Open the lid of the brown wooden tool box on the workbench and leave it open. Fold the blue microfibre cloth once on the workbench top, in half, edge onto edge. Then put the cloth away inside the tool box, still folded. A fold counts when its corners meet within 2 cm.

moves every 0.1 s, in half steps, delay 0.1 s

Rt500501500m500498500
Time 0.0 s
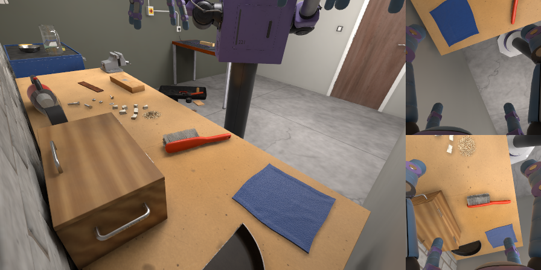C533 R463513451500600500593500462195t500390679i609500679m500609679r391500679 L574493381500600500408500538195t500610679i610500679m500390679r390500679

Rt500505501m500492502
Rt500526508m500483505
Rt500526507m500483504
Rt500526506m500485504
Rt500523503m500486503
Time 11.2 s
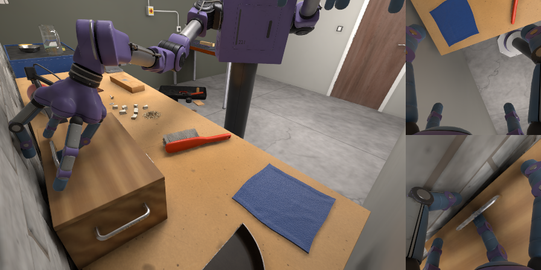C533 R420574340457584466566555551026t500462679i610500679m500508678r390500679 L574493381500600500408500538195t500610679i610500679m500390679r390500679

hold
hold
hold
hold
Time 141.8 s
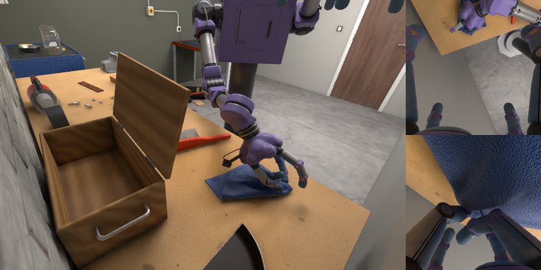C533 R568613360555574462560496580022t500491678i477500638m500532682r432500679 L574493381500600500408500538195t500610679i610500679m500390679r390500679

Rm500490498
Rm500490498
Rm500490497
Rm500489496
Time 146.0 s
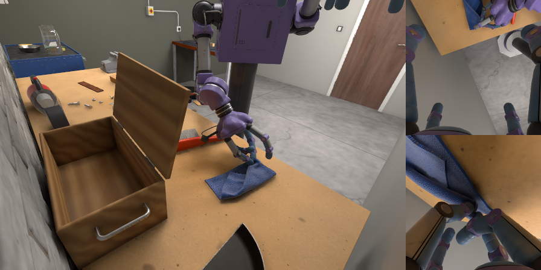C533 R550610387554574460560500580002t500487680i477500638m500510677r432500679 L574493381500600500408499538195t500610679i610500679m500390679r390500679

Rt500493499m500507501r493500500
hold
Rm500507501
Rm500507501
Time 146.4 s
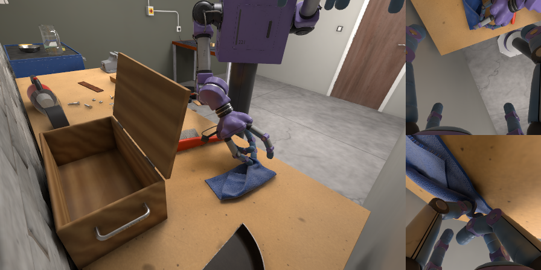C533 R550610387554574460560500580013t500482679i477500638m500514677r427500679 L574493381500600500408500538195t500610679i610500679m500390679r390500679

Rm500507500
Rm500507500
Rm500507500
Rm500507500
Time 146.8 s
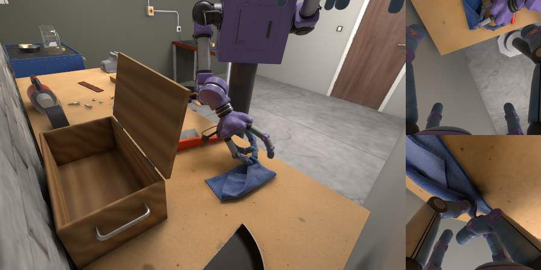C533 R550610387554574460560500580021t500481679i477500638m500522677r426500679 L574493381500600500408500538195t500610679i610500679m500390679r390500679

Rm500507500
Rm500507499
Rm500508500
Rm500509501
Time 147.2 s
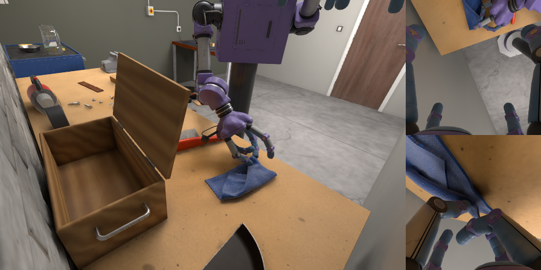C533 R550610387554574460560500580029t500481679i477500638m500530677r426500679 L574493381500600500408500538195t500610679i610500679m500390679r390500679

Rm500511502
Rm500511502
R500498500
R500486500
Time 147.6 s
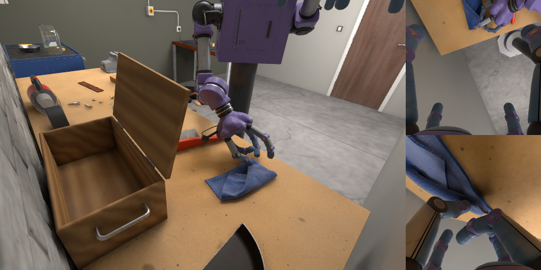C533 R550610387554574460560500580041t500481679i477500638m500542679r426500679 L574493381500600500408500538195t500610679i610500679m500390679r390500679

R500472500m500502500
R499458497500502500500
R496452494502504501500
R489452486505510504500
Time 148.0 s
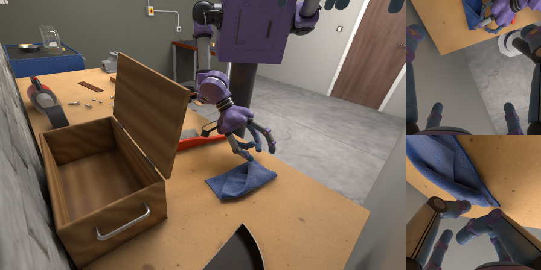C533 R550604387553574459561500579044t500481679i477500638m500545679r426500679 L574493381500600500408500538195t500610679i610500679m500390679r390500679

R482458478505518507500
R480468473505522507500
R480478473505520507500
R484486479506516505500
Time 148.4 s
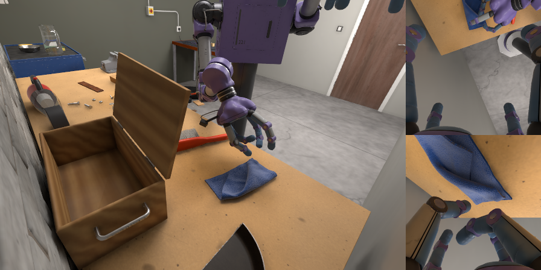C533 R546596382545578456571500571044t500481679i477500638m500545679r426500679 L574493381500600500408500538195t500610679i610500679m500390679r390500679

R489490486503512504500
R495494493501506503500
hold
hold
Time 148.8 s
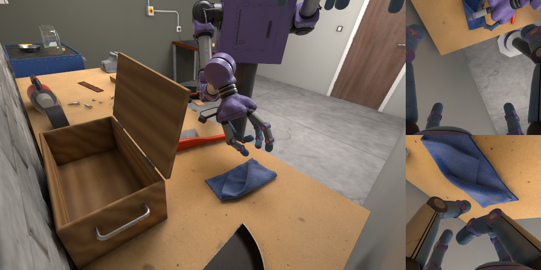C533 R544594380540580455575500566044t500481679i477500638m500545679r426500679 L574493381500600500408500538195t500610679i610500679m500390679r390500679

Rt500502500m500504500
Rt500510500m500514502
Rm500516503
Rm500516503
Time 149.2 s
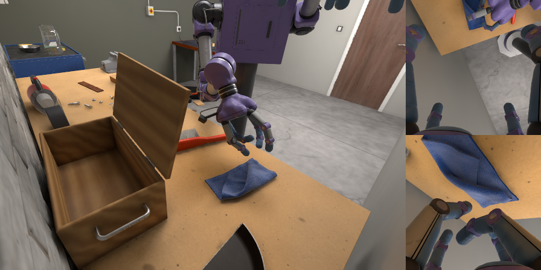C533 R544594380539580455575500566047t500486679i477500638m500552680r426500679 L574493381500600500408500538195t500610679i610500679m500390679r390500679

Rm500517502
Rm500517501
Rm500517500
Rm500517499
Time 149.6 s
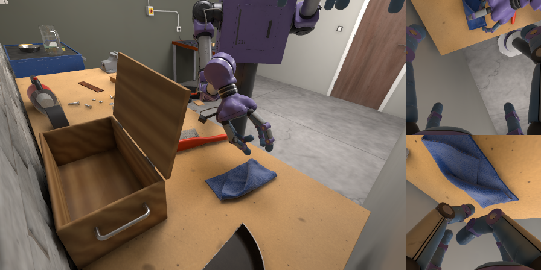C533 R544594380539580455575500566063t500490679i477500638m500573683r426500679 L574493381500600500408500538195t500610679i610500679m500390679r390500679

Rm500517498
Rm500517498
Rm500515497
hold
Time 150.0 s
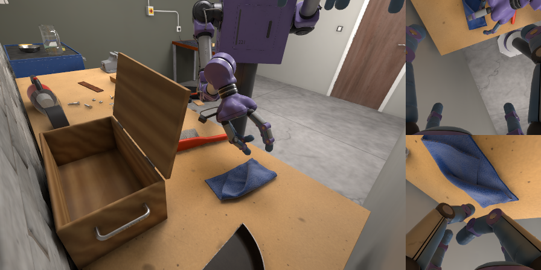C533 R544594380539580455575500566083t500490679i477500638m500593681r426500679 L574493381500600500408500538195t500610679i610500679m500390679r390500679

hold
R497504496502504501500
R494506495505510503500
R491508491507514503500
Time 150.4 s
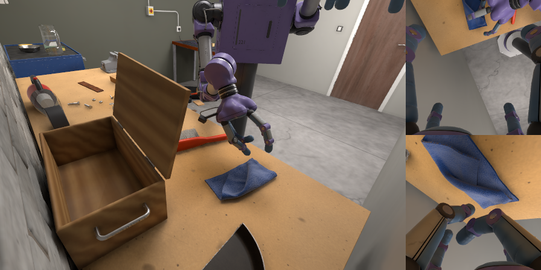C533 R543594379538581455577500564090t500490679i477500638m500600679r426500679 L574493381500600500408500538195t500610679i610500679m500390679r390500679

R489508490509516504500
R487510489510520507500
R488510488510520507500
R488510488510520507500
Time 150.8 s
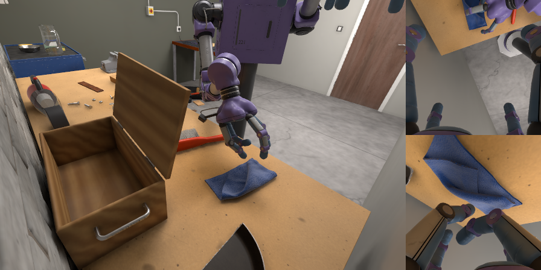C533 R541596377529585456584499554090t500491679i477500638m500600679r426500679 L574493381500600500408500539195t500610679i610500679m500390679r390500679

R486510487511520505500
R486512487511520505500
R486510487510518507500
R488510488510518507500
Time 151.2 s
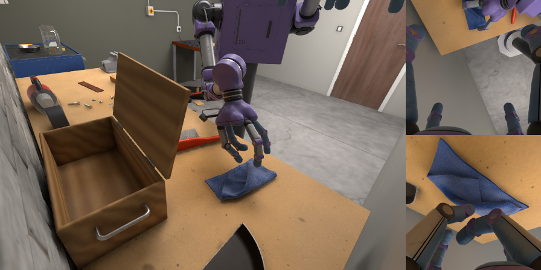C533 R537599374520589459591498541090t500491679i477500638m500600679r426500679 L574493381500600500408500538195t500610679i610500679m500390679r390500679

R488510488510518507500
R489508490508516506500
R493506492505512503500
R497502496504506502500
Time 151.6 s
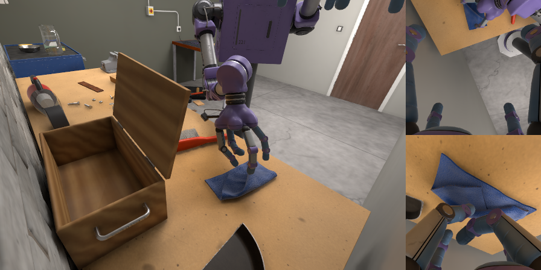C533 R535601372512592463596500530090t500491679i477500638m500600679r426500679 L574493381500600500408500538195t500610679i610500679m500390679r390500679

hold
hold
hold
R500516500
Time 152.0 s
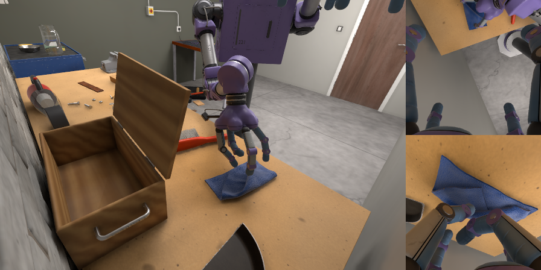C533 R535601372511593464596500528090t500491679i477500638m500600679r426500679 L574493381500600500408500539195t500610679i610500679m500390679r390500679

R500530500499500502500
R500538500
R500538500
R500534500
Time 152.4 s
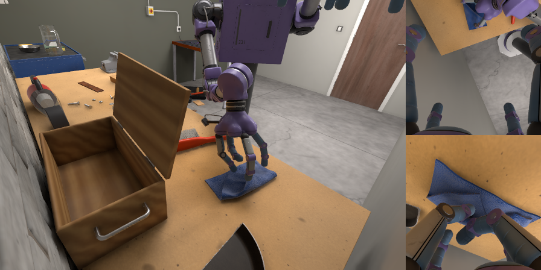C533 R535607372510593464596501528090t500491679i477500638m500600679r426500679 L574493381500600500408500538195t500610679i610500679m500390679r390500679

R500528500
R500516500
hold
hold
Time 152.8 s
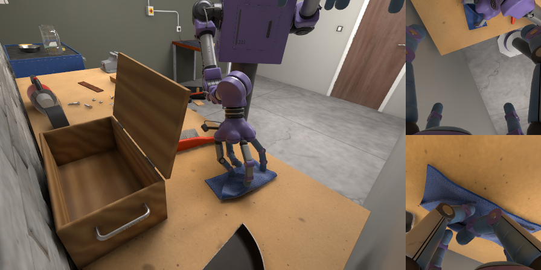C533 R535612372510593464596501528090t500491679i477500638m500600679r426500679 L574493381500600500408500538195t500610679i610500679m500390679r390500679

hold
Rt500491500
hold
Rt500493498
Rt500488501
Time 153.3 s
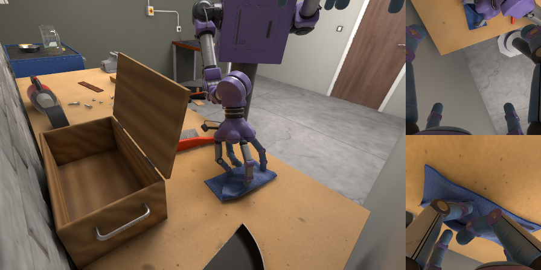C533 R535612372510593464596501528096t500484678i477500638m500600679r426500679 L574493381500600500408500538195t500610679i610500679m500390679r390500679

Rt500486503
Rt500483504
Rt500482504
R500502500t500481503
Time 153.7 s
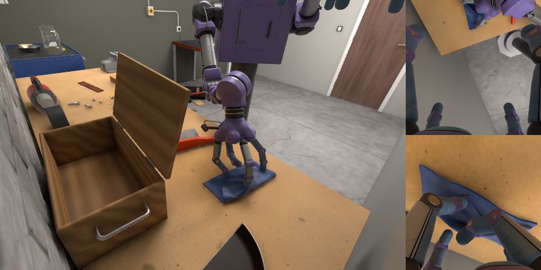C533 R535612372510593464596501528111t500470680i477500638m500600679r426500679 L574493381500600500408500538195t500610679i610500679m500390679r390500679

Rt500481503
Rt500480502
Rt500480501
Rt500480500
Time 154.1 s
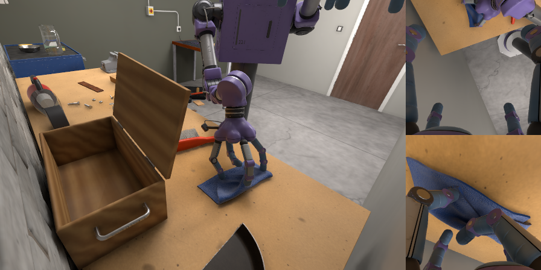C533 R535612372510593464596501528131t500449683i477500638m500600679r426500679 L574493381500600500408500538195t500610679i610500679m500390679r390500679

Rt500480499
R500504500500500500500t500480499
Rt500480498
Rt500482497
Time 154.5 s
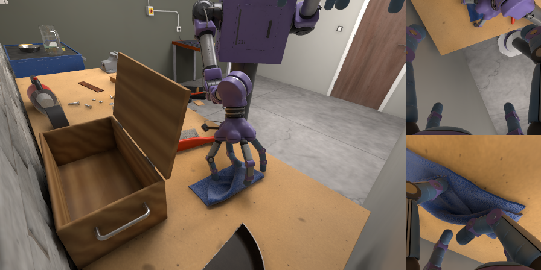C533 R535612372509593464596502528155t500425682i477500638m500600679r426500679 L574493381500600500408500538195t500610679i610500679m500390679r390500679

hold
hold
hold
R498488499
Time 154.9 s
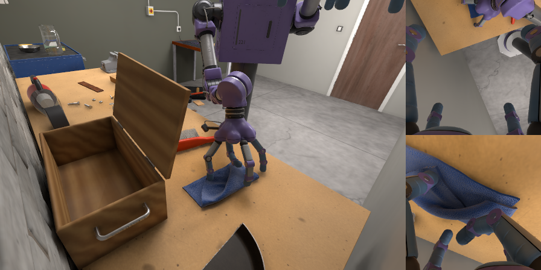C533 R535612372509593464596501528169t500411679i477500638m500600679r426500679 L574493381500600500408500538195t500610679i610500679m500390679r390500679

R498474499
R496460500
R491454500
R476450499
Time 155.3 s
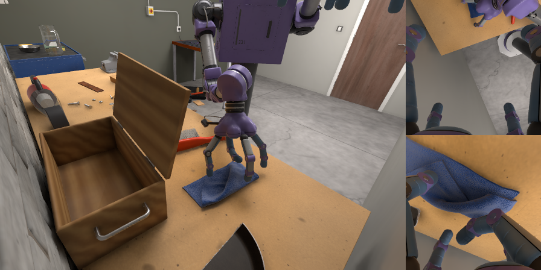C533 R534606372510593463596501528170t500411679i477500638m500600679r426500679 L574493381500600500408499538195t500610679i610500679m500390679r390500679

R465450499501498498500
R457454497501496498500
R453462497503496499500
R460472496
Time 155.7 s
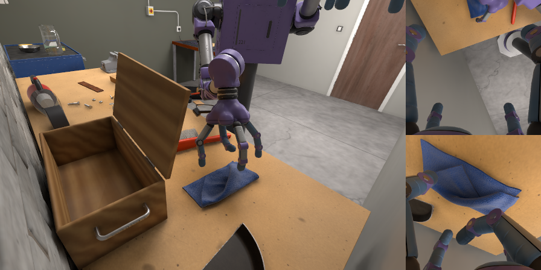C533 R526596372511593464595501530170t500411679i477500638m500600679r426500679 L574493381499600500408499538195t500610679i610500679m500390679r390500679

R472480498501498498500
R487490500
hold
R500500500
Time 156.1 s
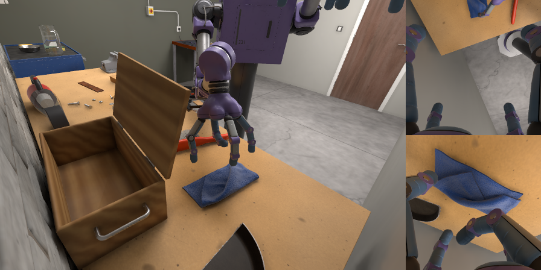C533 R521592371512593464595500531170t500411679i477500638m500600679r426500679 L574493381500600500408499538195t500610679i610500679m500390679r390500679

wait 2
Rt500530500m500495500
Rt500519504
Rt500512505
Rt500509504
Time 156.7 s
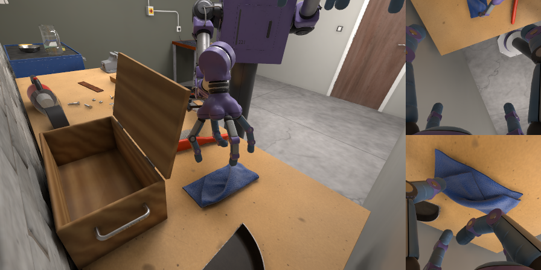C533 R521593371512593464595500531146t500431681i477500638m500596679r426500679 L574493381500600500408500538195t500610679i610500679m500390679r390500679

Rt500515502
Rt500519501
Rt500519499
Rt500519498
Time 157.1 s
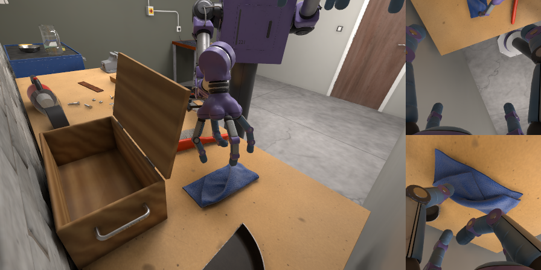C533 R521593371512593464595500531131t500444685i477500638m500595679r426500679 L574493381500600500408500538195t500610679i610500679m500390679r390500679

Rt500520497
Rt500519497
Rt500518496
hold
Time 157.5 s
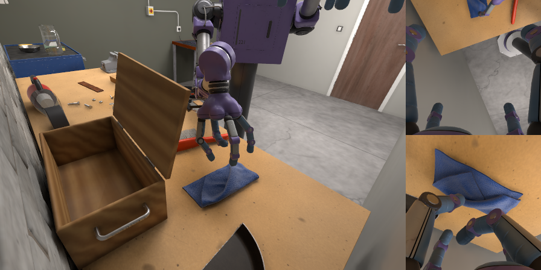C533 R521593371512593464595500531107t500469682i477500638m500595679r426500679 L574493381500600500408500538195t500610679i610500679m500390679r390500679

hold
R496508498497496501500
R495516497496492500500
R490526497492486498500
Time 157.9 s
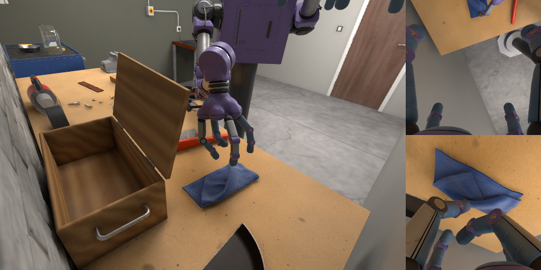C533 R521593371512592464595500532095t500480679i477500638m500595679r426500679 L574493381500600500408500538195t500610679i610500679m500390679r390500679

R488534497490482497500
R487540496488482497500
R487540494488482497500
R487540494490482497500
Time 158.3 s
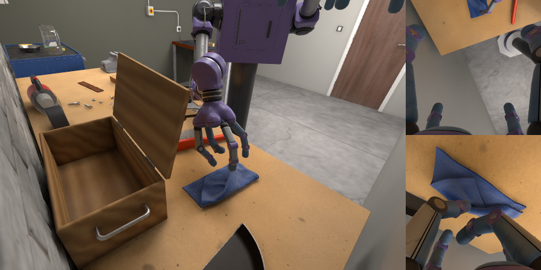C533 R519600370518590460590501543095t500480679i477500638m500595679r426500679 L574493381499600500408499538195t500610679i610500679m500390679r390500679

R488538497490484497500
R492534498493490497500
R496532500496496498500
R498528499498498499500
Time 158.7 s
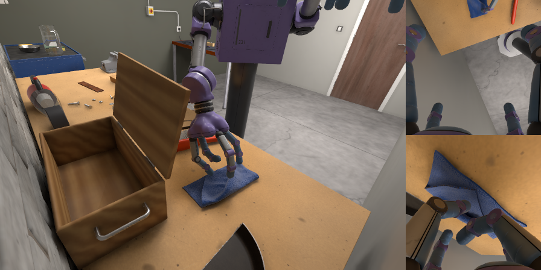C533 R517607369524587457585503552095t500480679i477500638m500595679r426500679 L574493381499600500408499538195t500610679i610500679m500390679r390500679

R500526500
R500516500
hold
hold
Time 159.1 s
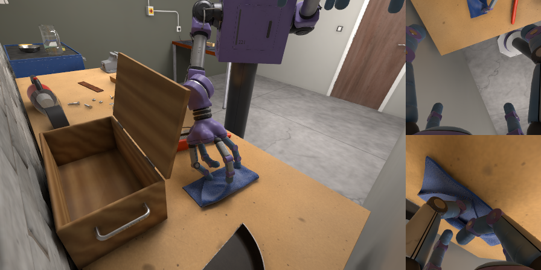C533 R517612369525587456585502553095t500480679i477500638m499595679r426500679 L574493381500600500408500538195t500610679i610500679m500390679r390500679

Rt500491499
hold
Rt500491498
Rt500489499
Rt500487500
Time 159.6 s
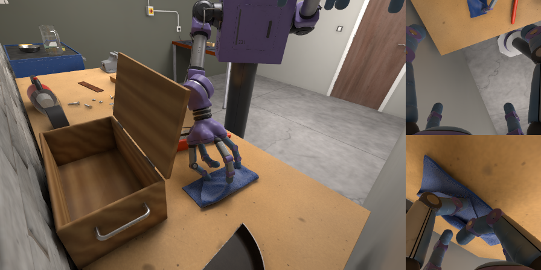C533 R517612369525586457585502553103t500473677i477500638m499595679r426500679 L574493381500600500408500538195t500610679i610500679m500390679r390500679

Rt500484502
Rt500482502
Rt500485502
Rt500490501
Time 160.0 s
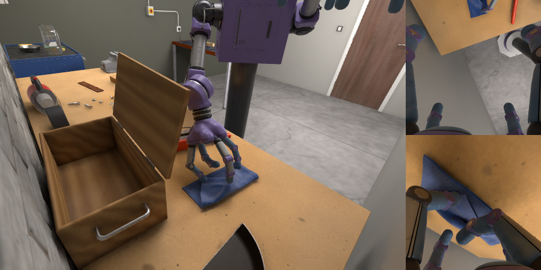C533 R517612369525586457585502553120t500455678i477500638m499595679r426500679 L574493381500600500408500538195t500610679i610500679m500390679r390500679

hold
hold
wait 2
R498504499500500500500
hold
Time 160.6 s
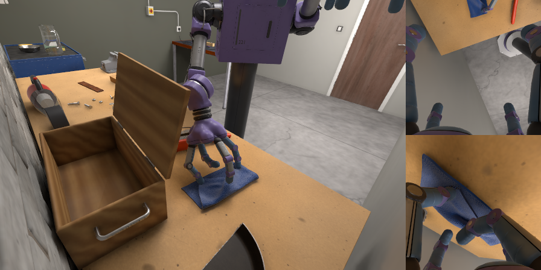C533 R517612369525586457585502553129t500447679i477500638m499595679r426500679 L574493381500600500408500538195t500610679i610500679m500390679r390500679

hold
hold
Rt500475501
hold
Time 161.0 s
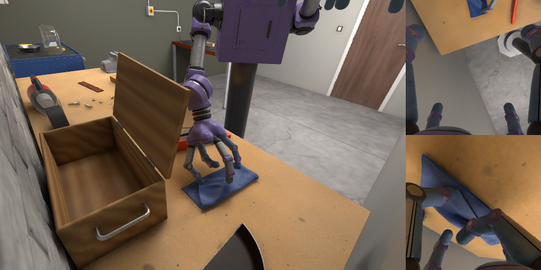C533 R517612369526586457584502554129t500446679i477500638m499595679r426500679 L574493381500600500408500538195t500610679i610500679m500390679r390500679

Rt500475500
Rt500479499
Rt500484499
Rt500487499
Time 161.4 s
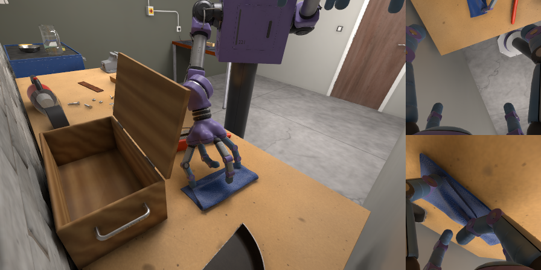C533 R517612369526586457584502554161t500415680i477500638m499595679r426500679 L574493381500600500408500538195t500610679i610500679m500390679r390500679

Rt500491500
hold
hold
hold
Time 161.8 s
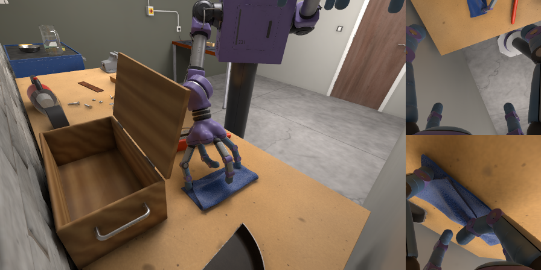C533 R517613369526586457584501553172t500403679i477500638m499595679r426500679 L574493381500600500408500538195t500610679i610500679m500390679r390500679

R500486500
R500470500
R499454502502504501500
R498444504505506503500
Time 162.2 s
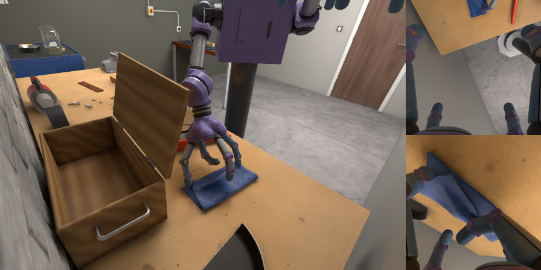C533 R517609369525587457585502553173t500403679i477500638m500595679r426500679 L574493381500600500408500538195t500610679i610500679m500390679r390500679

R496438505509510504500
R493442505513514504500
R493454505513514504500
R496470505510510503500
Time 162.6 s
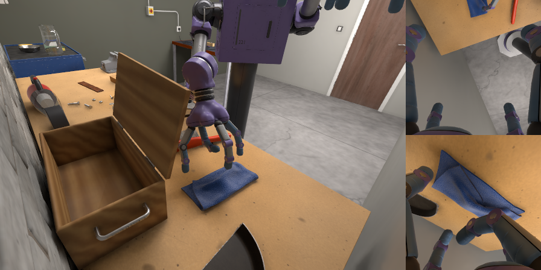C533 R515597370520590461589501546173t500403679i477500638m500595679r426500679 L574493381500600500408500538195t500610679i610500679m500390679r390500679

R496484503505506503500
hold
hold
hold
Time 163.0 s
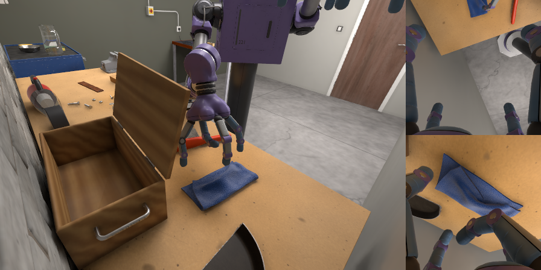C533 R515594371517591463591500542173t500403679i477500638m500595679r426500679 L574493381500600500408500538195t500610679i610500679m500390679r390500679

hold
Rt500515500m500491501r507500500
Rt500530502m500483502
Rt500529502m500483502
Rt500522501m500483501
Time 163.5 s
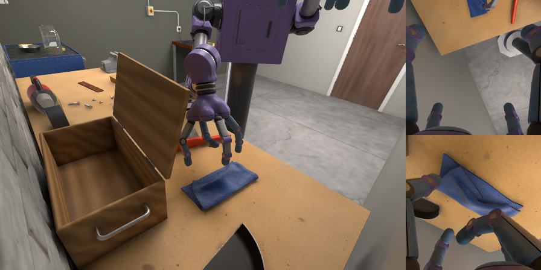C533 R515594371517591463591500542141t500424681i477500638m500584680r431500679 L574493381500600500408500538195t500610679i610500679m500390679r390500679

Rt500520500m500485501
Rt500519500m500486501
Rt500518499m500487500
Rt500518498m500487500
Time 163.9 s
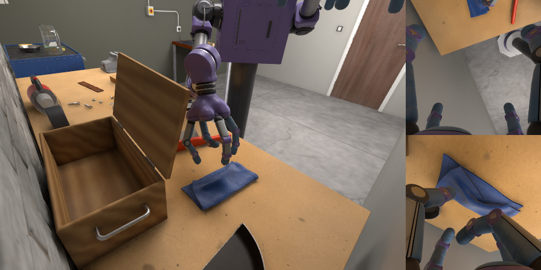C533 R515594371517591463591500542097t500450681i477500638m500566682r432500679 L574493381500600500408500538195t500610679i610500679m500390679r390500679

Rt500515498m500488500
Rm500489500
Rt500505499m500489499
Rm500488499
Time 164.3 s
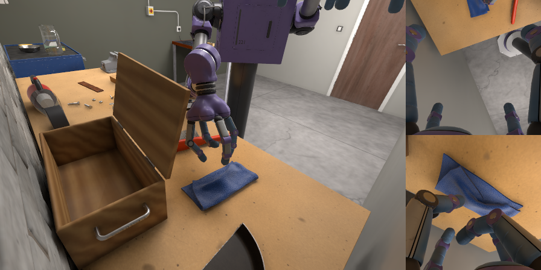C533 R515594371517591463591500542066t500467679i477500638m500552682r432500679 L574493381500600500408500538195t500610679i610500679m500390679r390500679

Rm500489499
R506504501500502500500m500489499
R518510504502504501500m500489498
R532518507502510501500
